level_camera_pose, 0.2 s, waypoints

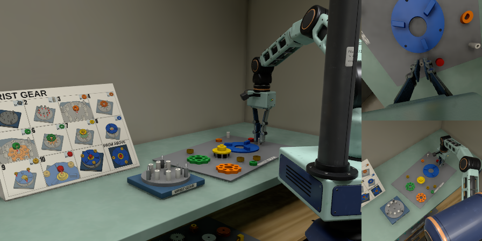R 313 346 1419, 0 100 0, -66 0 75, 13. Base. Camera 386, 0 19 98, 100 0 0
R578587605500600500434500575013 B500500500

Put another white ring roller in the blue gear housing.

R578586605500600500434500575009 B499500500
